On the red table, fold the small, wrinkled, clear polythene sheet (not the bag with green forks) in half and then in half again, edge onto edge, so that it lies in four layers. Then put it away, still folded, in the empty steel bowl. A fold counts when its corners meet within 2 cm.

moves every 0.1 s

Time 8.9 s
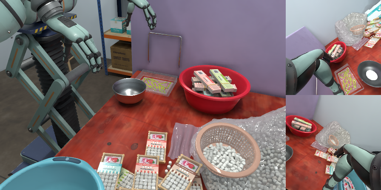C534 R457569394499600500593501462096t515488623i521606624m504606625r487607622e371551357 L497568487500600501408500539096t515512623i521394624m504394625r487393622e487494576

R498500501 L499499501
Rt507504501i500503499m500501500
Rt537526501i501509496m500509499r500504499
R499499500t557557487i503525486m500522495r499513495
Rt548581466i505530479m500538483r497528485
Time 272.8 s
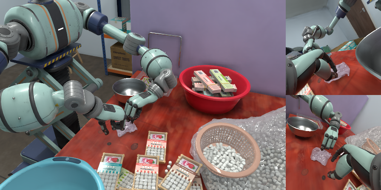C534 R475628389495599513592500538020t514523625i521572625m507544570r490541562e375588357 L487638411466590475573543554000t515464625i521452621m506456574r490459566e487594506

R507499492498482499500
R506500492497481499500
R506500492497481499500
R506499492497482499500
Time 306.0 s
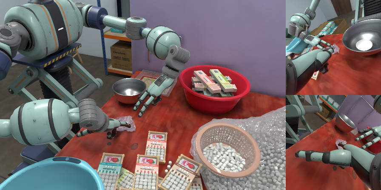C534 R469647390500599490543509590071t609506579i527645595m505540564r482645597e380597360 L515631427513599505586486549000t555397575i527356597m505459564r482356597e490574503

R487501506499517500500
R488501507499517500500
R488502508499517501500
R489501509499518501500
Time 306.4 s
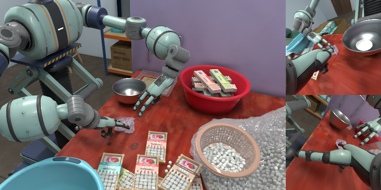C534 R464647393497599490564509577071t609506579i527645594m505540564r482646596e372594358 L515631427513599505586486549000t555397575i527356597m505459564r482356597e490574503

R489501509499518501500
R490502510499517500500
R491502510499517500500
R492502511499518501500
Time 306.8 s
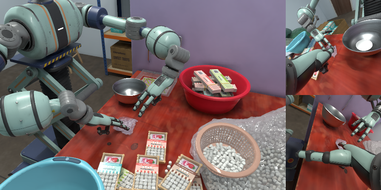C534 R461647397496600491581509558071t609506579i527646594m505540564r482646596e366592358 L515631427513599505586486549000t555397575i527356597m505459564r482356597e490574503

R492501511499518501500
R493502511499518501500
R494502511499518501500
R495502512499518501500
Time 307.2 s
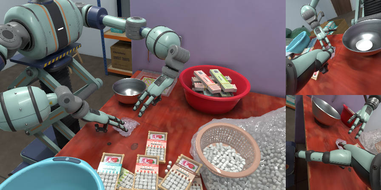C534 R458647402493600493593509535072t609506579i527646594m505540564r482646596e364593358 L515631427513599505586486549000t555397575i527356597m505459564r482356597e490574503

R496502512499517501500
R497502513499517501500
R498502513499518501500
R499502513500518502500
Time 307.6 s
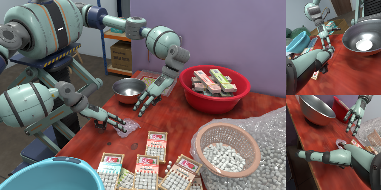C534 R457647406492600494599508514072t609506579i527646594m505540564r482646596e367598360 L515631427513599505586486549000t555397575i527356597m505459564r482356597e490574503

R500502513500518502500
R501502512499518502500
R502502512499518501500
R501502510500514501500
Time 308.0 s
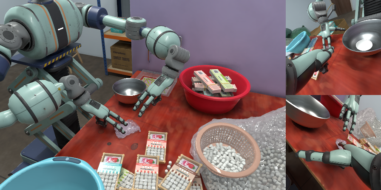C534 R458647412491600496599508485072t609506579i527646594m505540564r482646596e375606363 L515631427513599505586486549000t555397575i527356597m505459564r482356597e490574503

hold
hold
hold
R498496501
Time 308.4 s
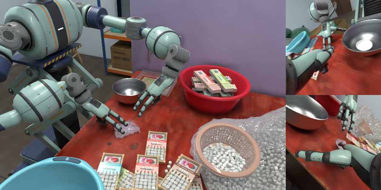C534 R459647413491600497598508480072t609506579i527646594m505540564r482646596e377608364 L515631427513599505586486549000t555397575i527356597m505459564r482356597e490574503

R497490501
R498486501
R497486500
R496487498500498501500
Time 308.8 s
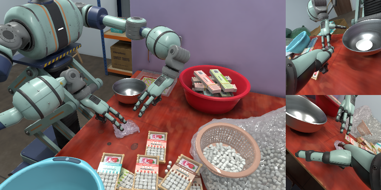C534 R458643414490599497598509480070t609506579i527644597m505540564r482645597e378606363 L515631427513599505586486549000t555397575i527356597m505459564r482356597e490574503

R493489495500495501500
R489492489500491500500
R486496483500487500500
R485498480501484501500
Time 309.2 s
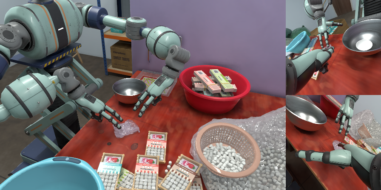C534 R455639410490599496599510490070t609506579i527644597m505540564r482645597e370599360 L515631427513599505586486549000t555397575i527356597m505459564r482356597e490574503

R485498479501484501500
R486498480501484500500
R487498480500484500500
R488499479500484500500
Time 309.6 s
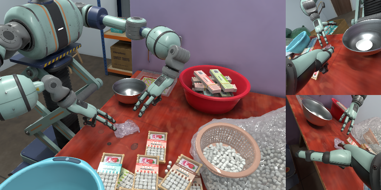C534 R448639400490599494598511517070t609506579i527643597m505540564r482645597e356585357 L515631427513599505586486549000t555397575i527356597m505459564r482356597e490574503

R489501480501484500500
R491504480501484500500
R492507480500484500500
R494508480500485500500
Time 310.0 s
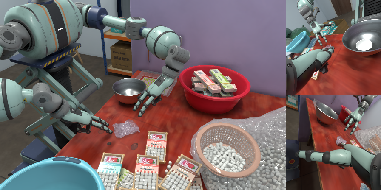C534 R445641391492599493591510540070t609506579i527643597m505540564r482645597e349577358 L515631427513599505586486549000t555397575i527356597m505459564r482356597e490574503

R495508481500486500500
R496505488500491500500
R497501496500496500500
hold
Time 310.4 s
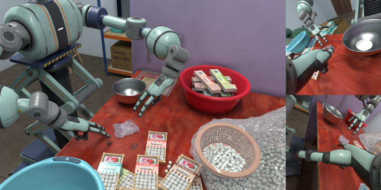C534 R444643386493599492585510552070t609506579i527643597m505540564r482645597e348576358 L515631426513599505586486549000t555397575i527356597m505459564r482356597e490574503

hold
L489505497500501500500
L481511491500502500500
R499500500 L477514488500503500500
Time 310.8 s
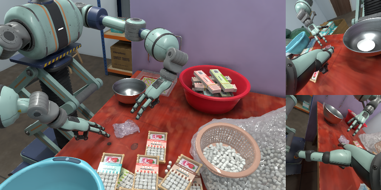C534 R444643386493599492585510552070t609506579i527643597m505540564r482645597e348576358 L512634424513599505587486548000t555397575i527356597m505459564r482356597e488576501

L479513489500503499500
L483512493
L488510497500501500500
L493509500
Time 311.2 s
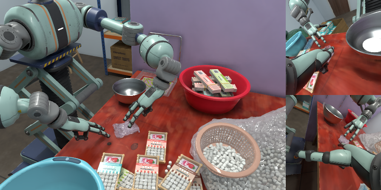C534 R444643386493599492585510552070t609506579i527643597m505540564r482645597e348576358 L507639420514599505588486545000t555397575i527356597m505459564r482356597e485579497

L495509502
L496508503
L495507503
L495504504
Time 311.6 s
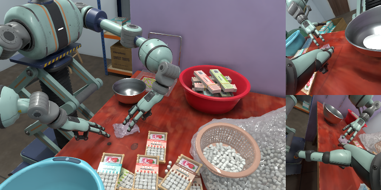C534 R444643386493599492585510552070t609506579i527643597m505540564r482645597e348576358 L506643419513599505588486545000t555397575i527356597m505459564r482356597e484581496

L496501504
hold
hold
hold
L496500504
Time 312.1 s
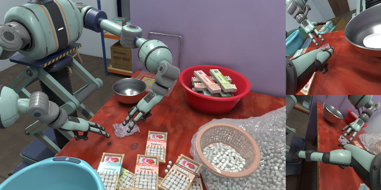C534 R444643386493599492585510552070t609506579i527643597m505540564r482645597e348576358 L506644419513599505588486545000t555397575i527356597m505459564r482356597e484581496

L496501504
L497502504
L497502503
L496502503
